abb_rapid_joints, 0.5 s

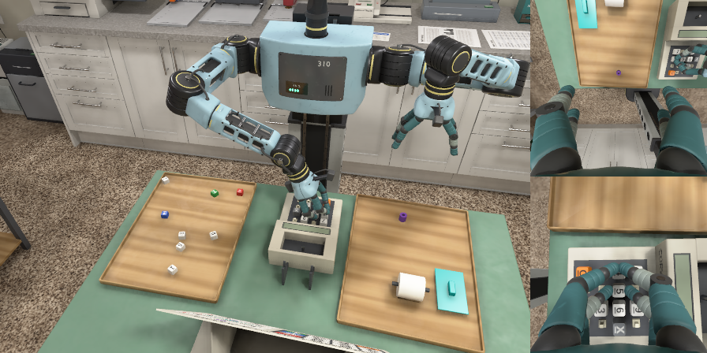R joints 95 19 -112 104 93 -43 82, 395 82 57, 0 45 -89, 100 1 0, 0, tips 19 -6 130, 19 7 130, -19 16 130, -19 -16 131. L joints 106 77 -73 120 -70 115 -42, 357 314 300, 0 0 -100, 0 -100 0, 112, tips 19 66 131, 19 -66 131, -19 -66 131, -19 66 131. Torso joints 723. Base. Camera 1225 159 909, -73 -20 -66, -24 97 -4
T_ROB_R: MoveAbsJ [94.6,18.7,-111.8,104.1,93.0,-42.6,82.2], vmax, fine, tool0;
T_ROB_R: g_MoveTo 0.0;
T_ROB_R: Set_thumb [18.6,-6.0,130.2];
T_ROB_R: Set_index [18.6,6.6,130.3];
T_ROB_R: Set_middle [-18.6,15.6,130.4];
T_ROB_R: Set_ring [-18.6,-15.5,130.9];
T_ROB_L: MoveAbsJ [105.6,76.7,-73.5,119.8,-69.6,115.1,-41.8], vmax, fine, tool0;
T_ROB_L: g_MoveTo 111.7;
T_ROB_L: Set_thumb [18.6,66.1,131.0];
T_ROB_L: Set_index [18.6,-66.1,131.0];
T_ROB_L: Set_middle [-18.6,-66.1,131.0];
T_ROB_L: Set_ring [-18.6,66.1,131.0];
Set_torso [723.4];
Set_base [0.0,0.0,0.0];

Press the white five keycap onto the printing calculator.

T_ROB_R: MoveAbsJ [95.2,19.1,-111.2,104.6,93.5,-43.2,82.2], vmax, fine, tool0;
T_ROB_R: g_MoveTo 0.4;
T_ROB_R: Set_thumb [18.6,-5.0,130.2];
T_ROB_R: Set_index [18.6,4.7,129.3];
T_ROB_R: Set_middle [-18.6,12.6,129.4];
T_ROB_R: Set_ring [-18.6,-12.7,130.1];
T_ROB_L: MoveAbsJ [105.6,76.8,-73.4,119.9,-69.6,115.1,-41.8], vmax, fine, tool0;
Set_base [0.1,0.1,0.0];
